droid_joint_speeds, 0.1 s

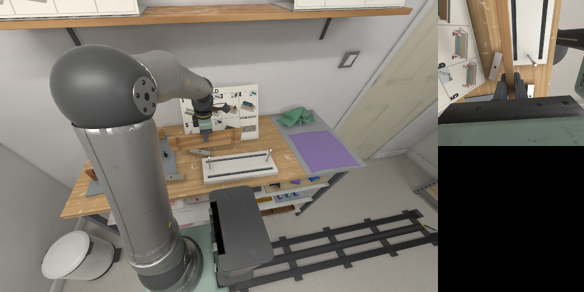R joints 98 13 -13 110 3 57 -114, -108 -415 1043, 0 0 -100, -1 100 0, 12. Torso joints 516. Base. Head -100 48. Camera -81 72 1526, -12 -66 -74, -98 17 0

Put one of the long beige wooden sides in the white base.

[0.30, 0.13, -0.13, -0.15, 0.07, 0.03, -0.46, 1.00, 0.000, 0.000, 0.000, 0.00, 0.00, 0.00]
